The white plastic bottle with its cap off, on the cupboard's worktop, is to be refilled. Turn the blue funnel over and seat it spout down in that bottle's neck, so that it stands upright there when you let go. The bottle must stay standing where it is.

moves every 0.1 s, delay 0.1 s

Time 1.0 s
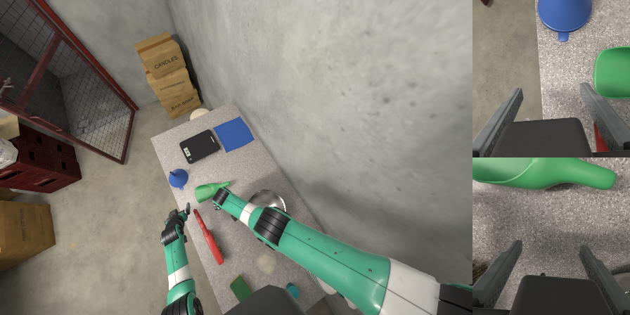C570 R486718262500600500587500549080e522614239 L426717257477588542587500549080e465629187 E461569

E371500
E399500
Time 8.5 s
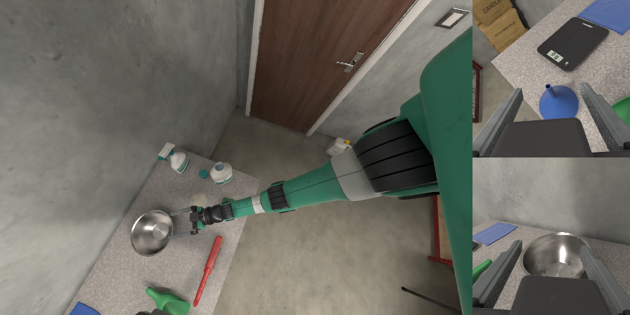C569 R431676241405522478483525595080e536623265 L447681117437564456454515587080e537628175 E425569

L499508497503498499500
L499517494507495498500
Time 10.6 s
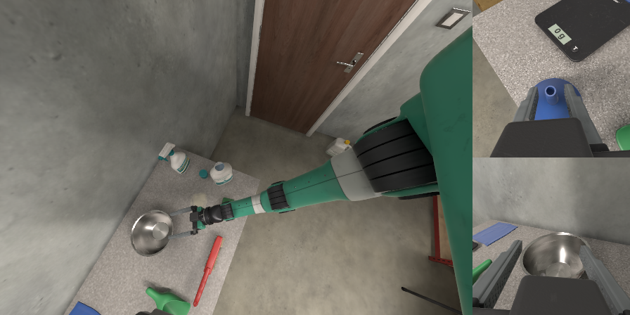C569 R431676241405522478483525595080e536623265 L439705108448577463443500582036e513623158 E425569

L500500500500500500464
hold
hold
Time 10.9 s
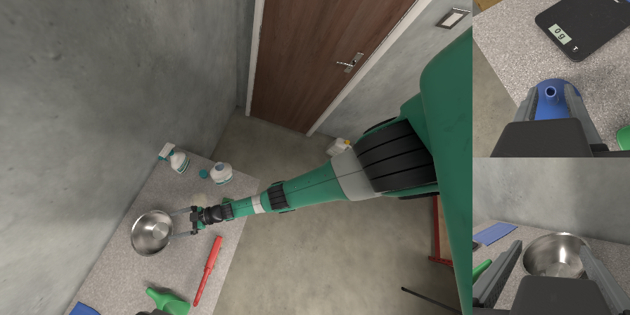C569 R431676241405522478483525595080e536623265 L439705108448577463443500582036e513623158 E425569

hold
hold
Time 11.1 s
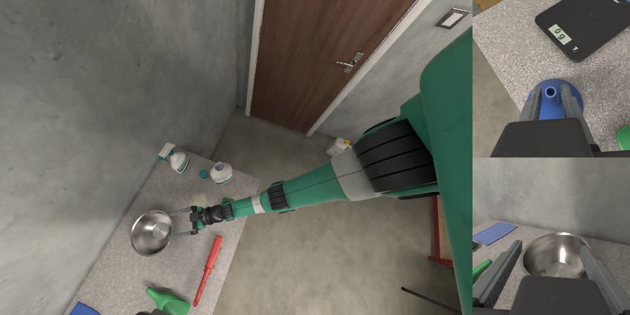C569 R431676241405522478483525595080e536623265 L439705108448577463443500582018e513623158 E425569

hold
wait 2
R498491502500500504466 L500495501501500500500
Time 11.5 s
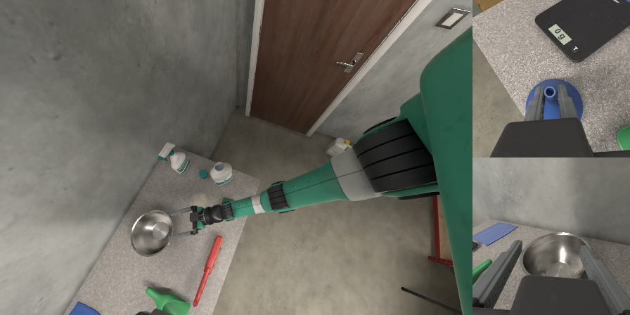C569 R431676241405522478483525595080e536623265 L439705108448577463443500582017e513623158 E425569

R496479505501499508500 L499489503
R494461509502498515500 L498478507503499502500
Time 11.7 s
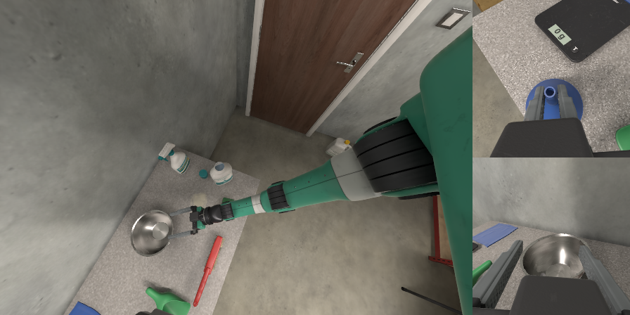C569 R430673242404518477482524595063e536623265 L439704108448577464443499582017e514623159 E425569

R495446512503496521500 L496469513505499504500
R500432512504494527500 L494459524509499508500
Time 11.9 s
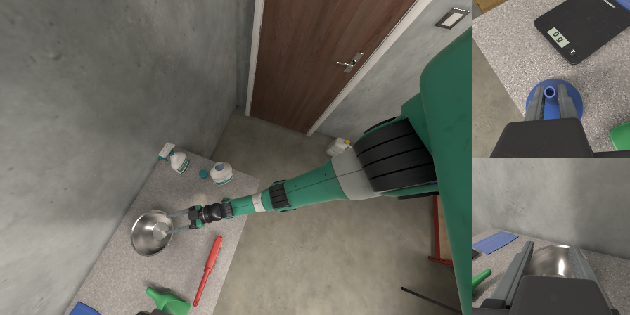C569 R429665244403508476478520595046e538624266 L438699110447577465442497581017e517625161 E425569

R507422510505491531500 L490453534513499512500
R517420505508488532500 L484450547518500517500
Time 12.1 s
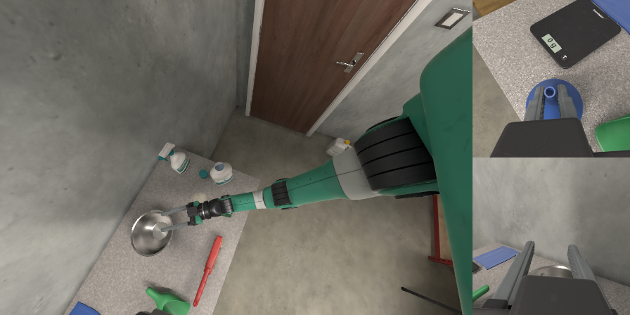C569 R430652246404492472471513595046e540625268 L437691115443576470442488580017e521626165 E425569

R526424500510485531500 L480450557522501520500
R535437494513483527500 L478452566526502522500
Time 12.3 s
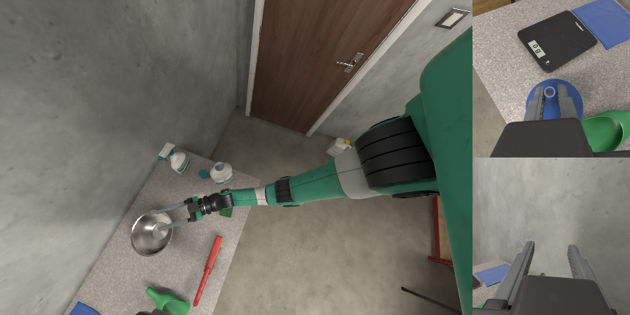C569 R433638246410477463462501592046e543626270 L434683124434572479444472578017e526627168 E425569

R540450490515482523500 L478456572529503522500
R543465486517481518500 L481460576533503522500
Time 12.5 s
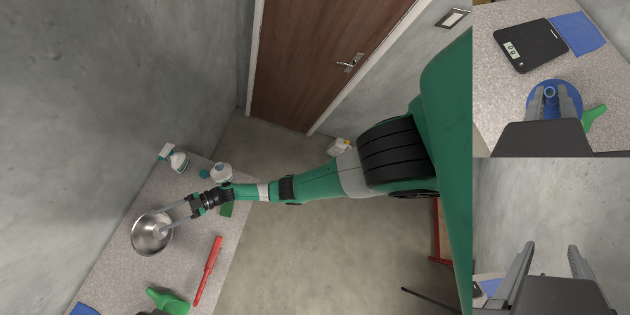C569 R440629245418468452453488588046e546626271 L430675136425566490449453573017e529627170 E425569

R545477485519481514500 L485463578536504520500
R545491486521481510500 L492468579539503517500
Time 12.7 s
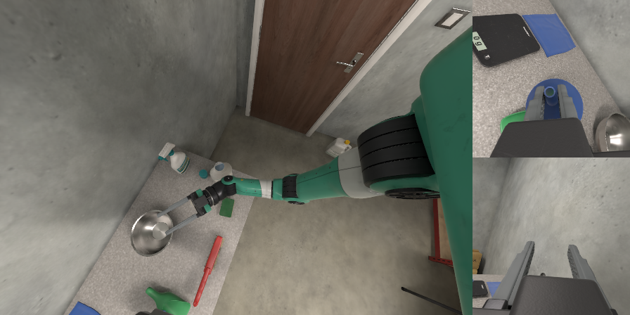C569 R447624242427467440446474580046e549627271 L427669149418557504457434562017e533628172 E425569

R544502487522482506500 L499473579541503514500
R542513491523484501500 L508480578542504509500
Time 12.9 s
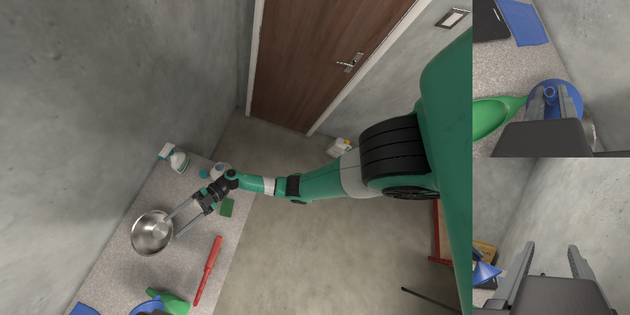C569 R455624240435472429440462570046e552627272 L426664162413547518465418545017e536628174 E425569

R541520494523486497500 L517485576543504505500
R539527499524488493500 L526491574542505500500
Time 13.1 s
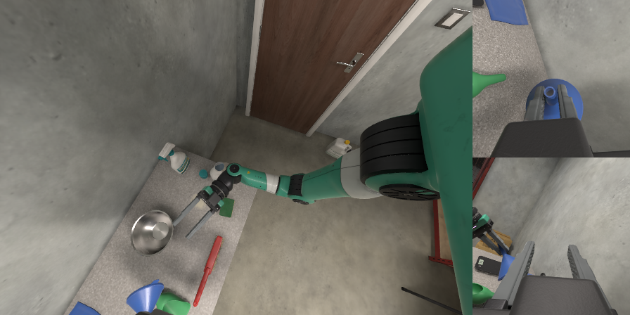C569 R462627239441483421434453559046e555627271 L428661176412537530469408524017e540628175 E425569

R536532504524490489500 L535496573542506496500
R533535510523493487500 L544501569539507492500
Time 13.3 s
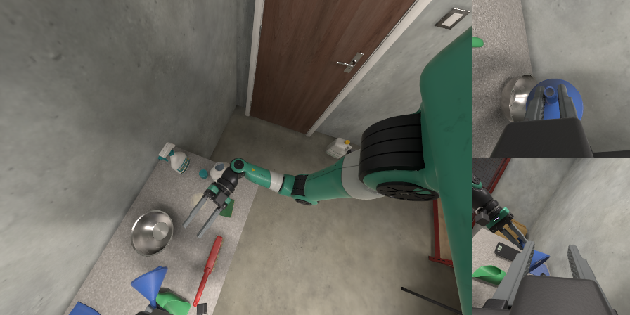C569 R468632239446498416428449547046e558628271 L434660188414530541468405502017e545627176 E425569

R532536514522495485500 L551504565537509489500
R530534517520497485500 L558505560533510487500
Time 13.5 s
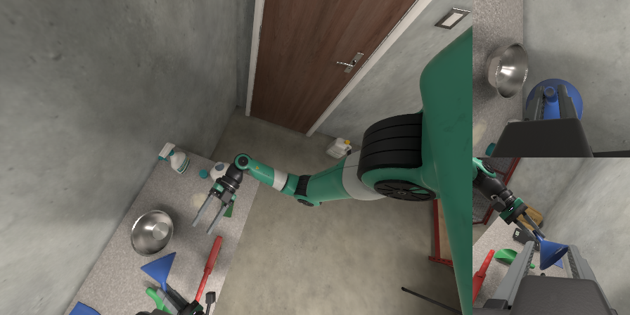C569 R474638242449514415422450538046e560628270 L442660200417524551463409483017e550626175 E425569

R528532519518499484500 L562505555529512486500
R525528519516501485500 L562503547524512486500
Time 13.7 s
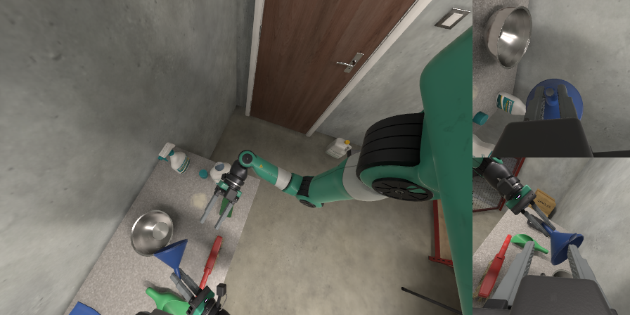C569 R479643245452528417418453532046e562628269 L452661210423521560454416470017e556625174 E425569

R522524518513501486500 L558501539520512488500
R517518515510501489500 L547500528515510490500
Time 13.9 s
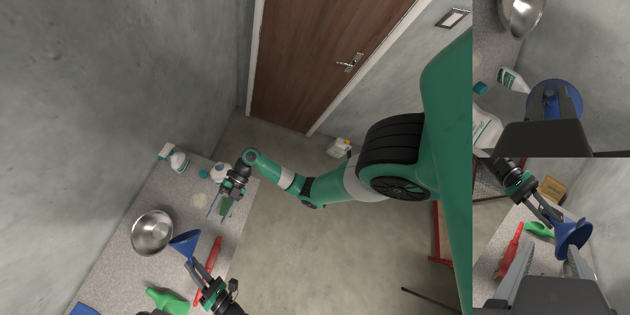C569 R483648248454539420414458529046e563628268 L462661217429518568446424463017e561623172 E425569

R511512511507501492500 L535500520511507493500
R506506506 L520500511506504496500
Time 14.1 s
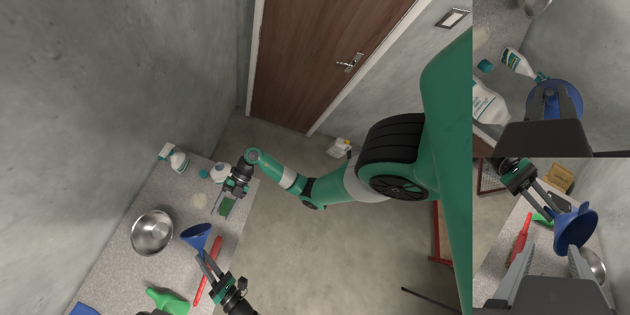C569 R485650250455545423412461528046e563628268 L469661221433516572441430461017e564622171 E425569

R503503502502501498500 L510501505503502498500
R501501501501500499500
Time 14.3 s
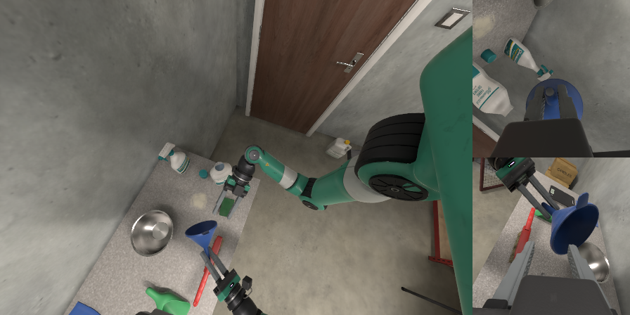C569 R486651251456547423412462528046e564628268 L472661222434516574439432460017e565621170 E425569

hold
hold
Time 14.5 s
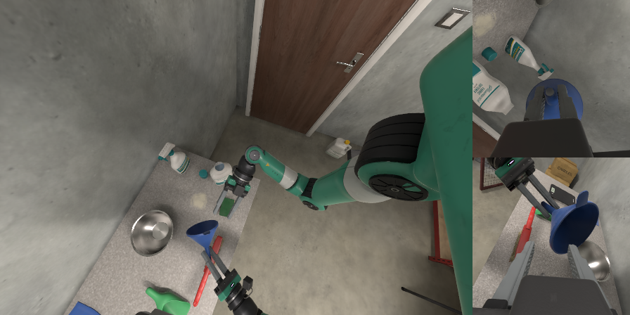C569 R486651251456547424412462528046e564628268 L472661222434516574439432460017e565621170 E425569

R498502496500500500494
R495505491500500500488
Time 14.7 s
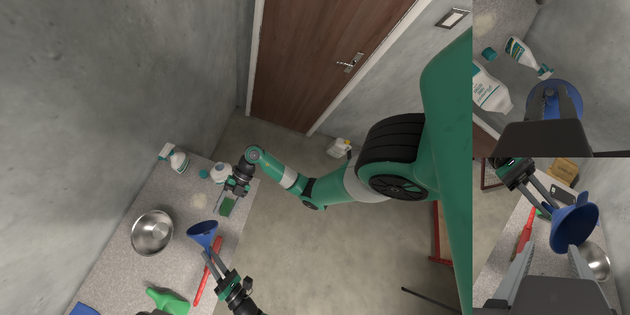C569 R486651251456547424412462528046e564628268 L472661222434516574439432460017e565621170 E425569

R491510484
R488513479500500500494
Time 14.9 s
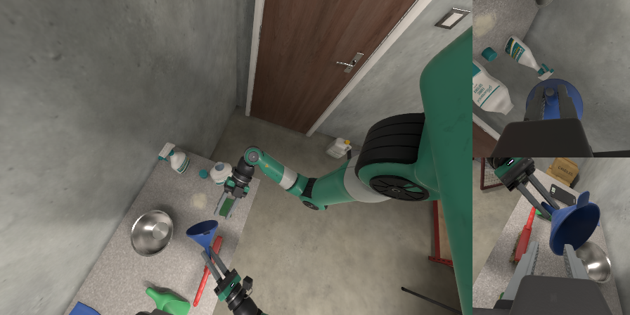C569 R484653249456547424412462528034e564628268 L472661222434516574439432460017e565621170 E425569

R486514476
R486514476500500500494
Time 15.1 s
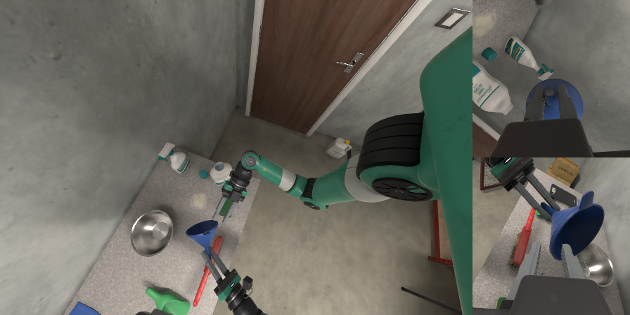C569 R482655244456547424411463527028e564628268 L472661222434516574439432460017e565621170 E425569

R488512480
R491510485
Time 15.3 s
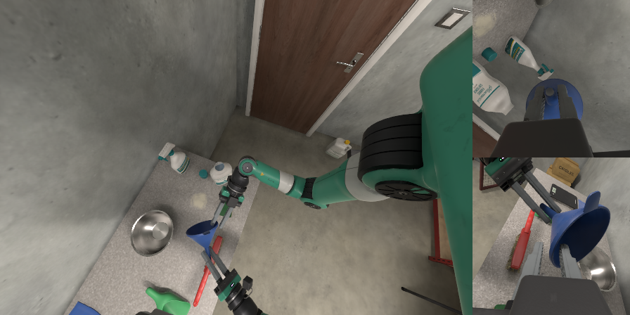C569 R480657240456547423411463527022e563628269 L472661222434516574439432460017e565621170 E425569

R495506492
hold
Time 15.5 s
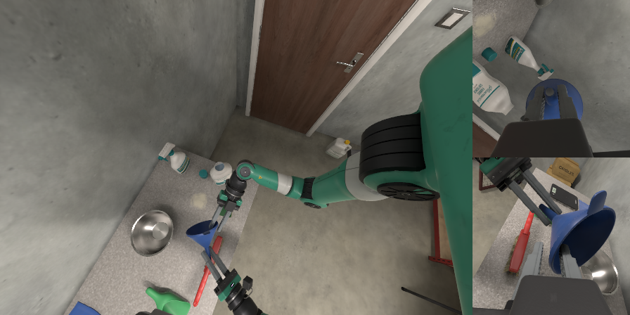C569 R479659238456547423411463527022e563628269 L472661222434516574439432460017e565621170 E425569

hold
R500500500500500500478
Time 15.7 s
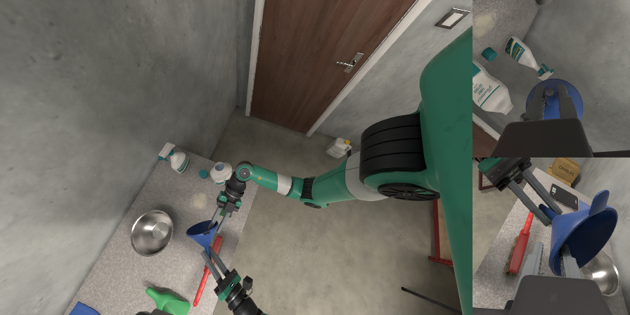C569 R479659238456547423411463527022e563628269 L472661222434516574439432460017e565621170 E425569

hold
hold
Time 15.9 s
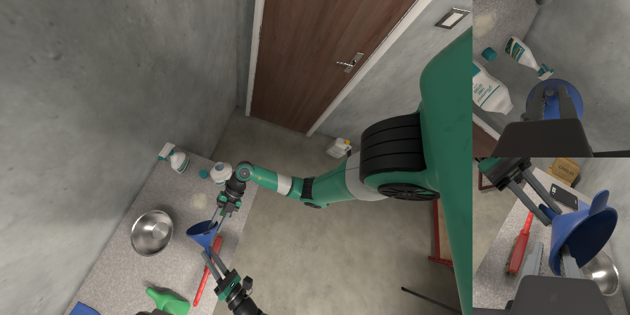C569 R479659238456547423411463527008e563628269 L472661222434516574439432460017e565621170 E425569

hold
hold
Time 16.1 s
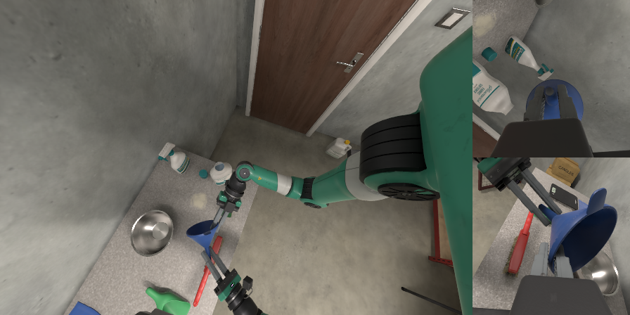C569 R479659238456547423412463528007e563628269 L472661222434516574439432460017e565621170 E425569

hold
L500500500500500500523
hold
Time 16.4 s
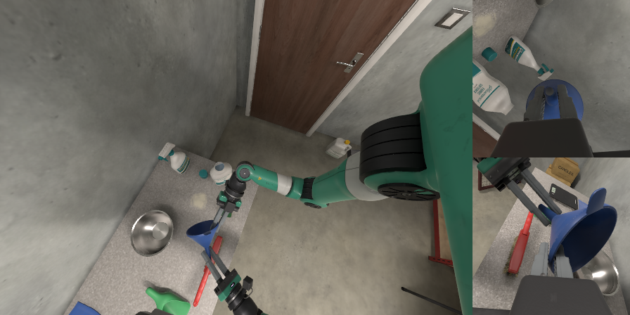C569 R479659238456547423412463528007e563628269 L472661222434516574439432460019e565621170 E425569

hold
hold
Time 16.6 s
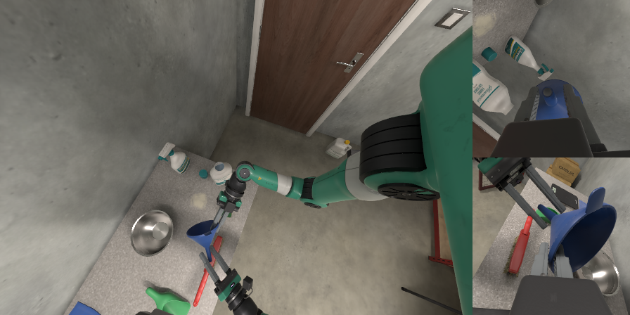C569 R479659238456547423411463527007e563628269 L472661222434516574439432460040e565621170 E425569

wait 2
R498497504501501502500 L499499498500499500500
R494492511501501504500 L497499494500497500500
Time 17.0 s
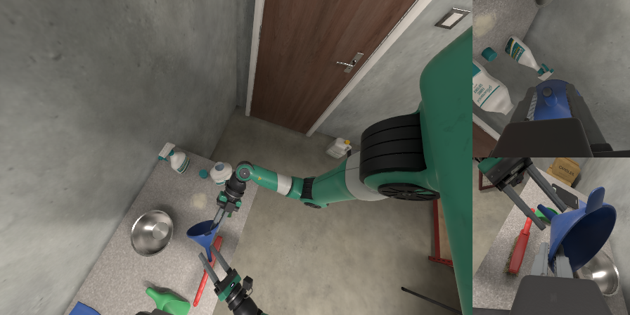C569 R479659238456547423411463527007e563628269 L472661222434516574439432460040e565621170 E425569

R490484524504502509500 L494498488500495500500
R487476538507503515500 L492498482500492500500
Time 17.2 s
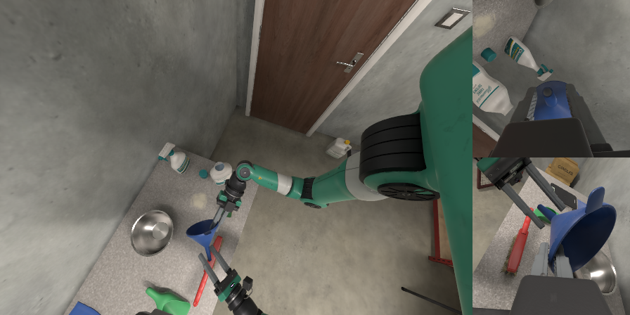C569 R478657240454547424413460528007e562628269 L471661221433516573439432459040e566621171 E425569

R488471553512504522500 L491498478500491500500
R491468565517506527500 L491498476500489500500
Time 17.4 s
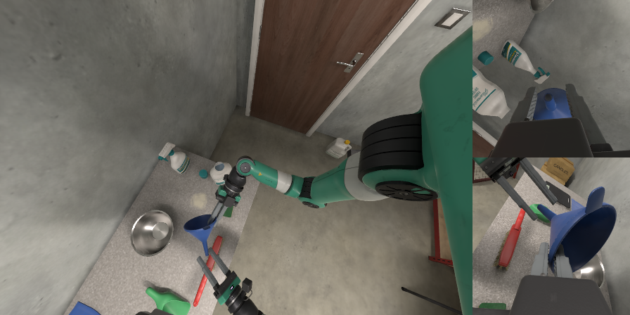C569 R475653247449546427417451527007e562628269 L470660218430516569441432456040e566621173 E425569

R496467573522508529500 L491497476500489500500
R503469576526510529500 L492496477500490500500
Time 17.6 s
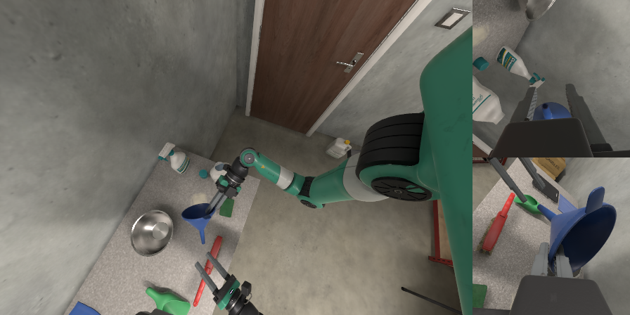C569 R474647259439543434428435524007e562628269 L468660214426516565444432452040e568620175 E425569

R511471576530510528500 L493497478500490500500
R518475574534511525500 L494497478500490500500
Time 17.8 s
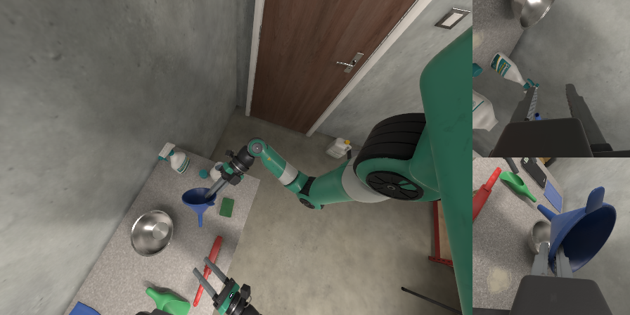C569 R474642272428541444442421517007e563628267 L467659210422516560447432449040e568620177 E425569

R525478571537511521500 L495497479500490500500
R532482567539512516500 L495497478500490500500
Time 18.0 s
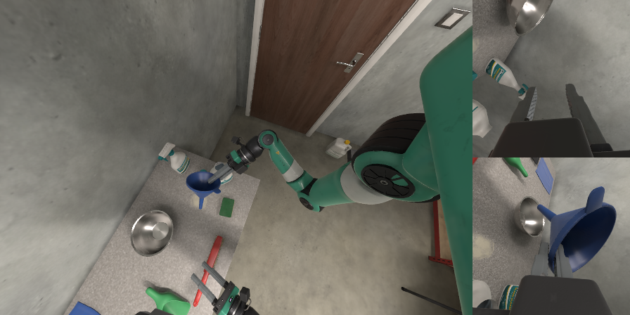C569 R478638285419540457455411503007e564628265 L466659206419516556450432446040e569619179 E425569

R536486562538511511500 L496498479500491500500
R539491556537511507500 L496498480500491500500
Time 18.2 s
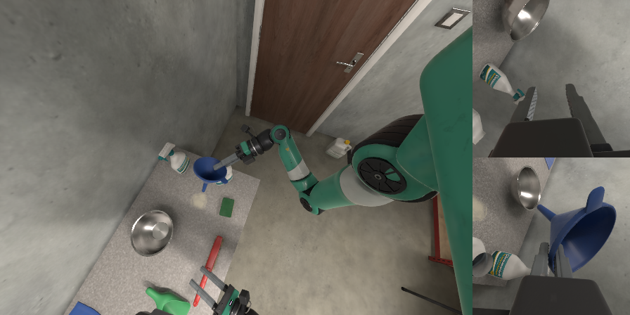C569 R483635297412540472463408485007e564627263 L465658203415516551453432443040e570619181 E425569

R536496546531509503500 L497498483500492500500
R531500534525507499500 L498498486500494500500
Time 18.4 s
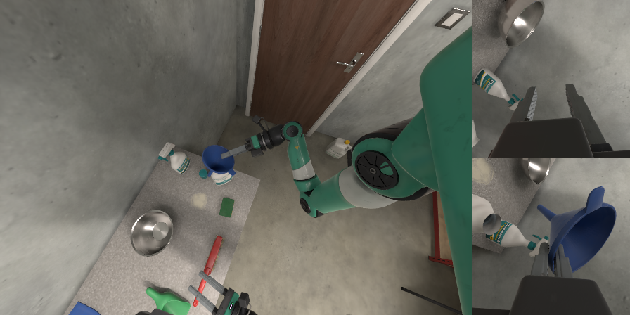C569 R490633306409540487466412468007e563627261 L465658199413516547456432441040e570618183 E425569

R521502521516504498500 L499498490500496500500
R511501510
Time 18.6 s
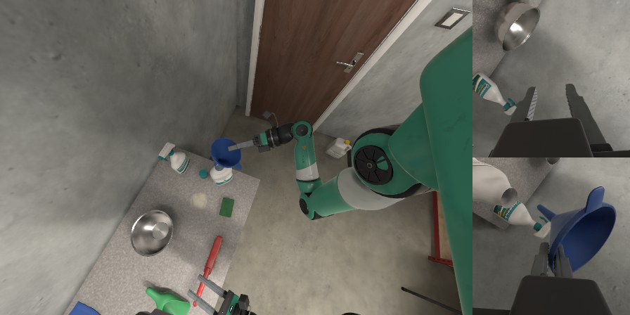C569 R495633312409542496464417457007e563627259 L464658197411516544458432440040e570618184 E425569

R504501504503501499500
hold
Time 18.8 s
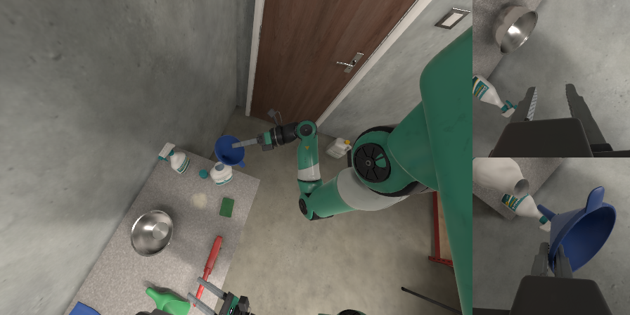C569 R497633313410543499463420454007e562627259 L464657196411516543459432439040e570618185 E425569

hold
hold
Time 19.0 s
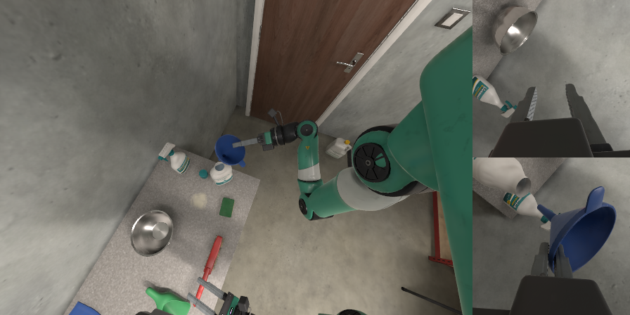C569 R497633314410543499462420454007e562627259 L464657196411516543459432439040e570618185 E425569

R497501498500500497500
R493502497500500494500
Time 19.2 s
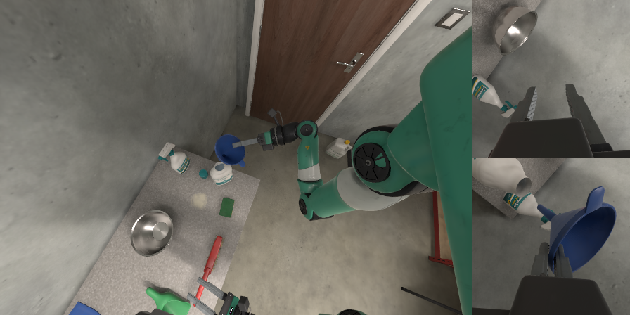C569 R497633313410544499461420454007e562627259 L464657196411516543459432439040e570618185 E425569

R488504496499499488500
R484508496499499483500
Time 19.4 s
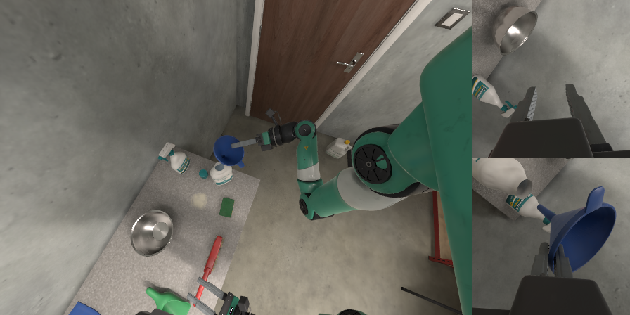C569 R495634313413549499457423454007e563627261 L464657196411516543459432439040e570618185 E425569

R481514497499500479500
R480521497499500478500
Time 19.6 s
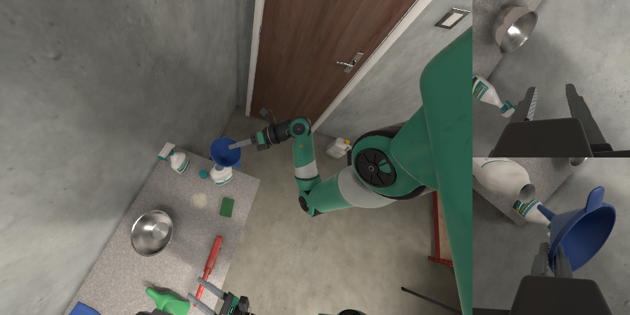C569 R492636312420559498448428454007e563628265 L464657196411516543459432439040e570618185 E425569

R482529498500500480500
R486535499500499484500
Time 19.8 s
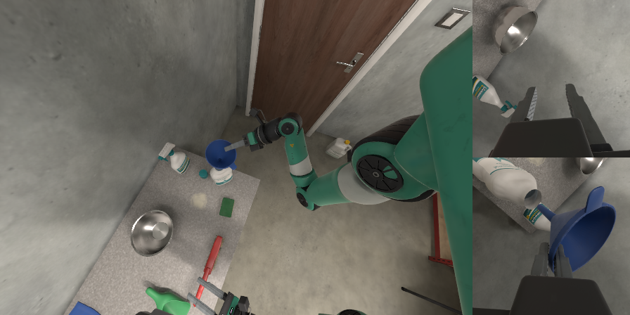C569 R488641312428569498439435454007e561628270 L464657196411516543459432439040e570618185 E425569

R492533500500500490500
R497527500500500495500
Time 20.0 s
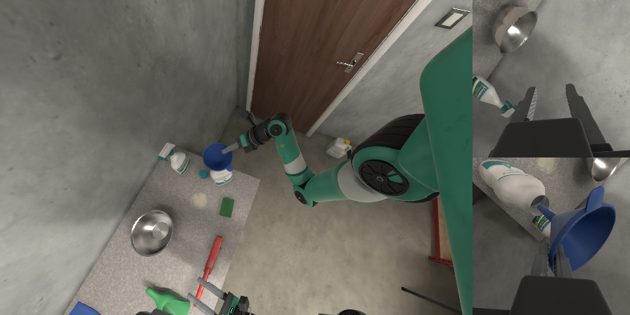C569 R486647311433575497435440454007e560628271 L464657196411516543459432439040e570618185 E425569

R499516500
hold
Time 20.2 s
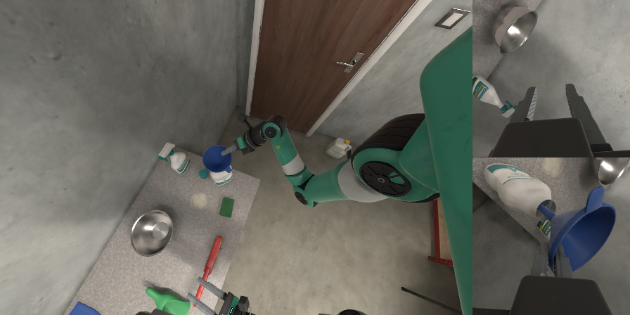C569 R486651312435576498434441454007e560628270 L464657196411516543459432439040e570618185 E425569

hold
hold
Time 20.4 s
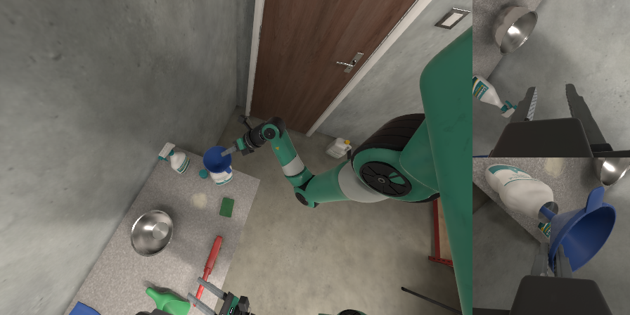C569 R486651312435576498434441454007e560628270 L464657196411516543459432439040e570618185 E425569

hold
R500501500
R500503500
R500505500
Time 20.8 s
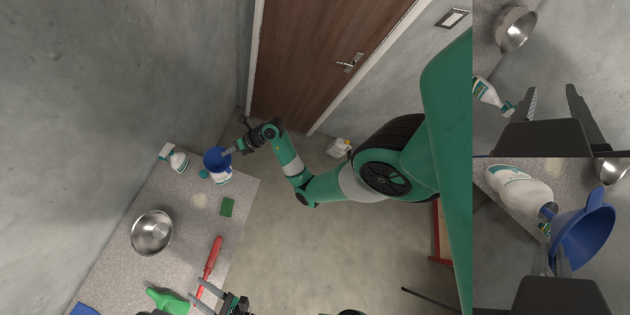C569 R486651312435576498434441454007e561628270 L464657196411516543459432439040e570618185 E425569

R500506500
R500506500
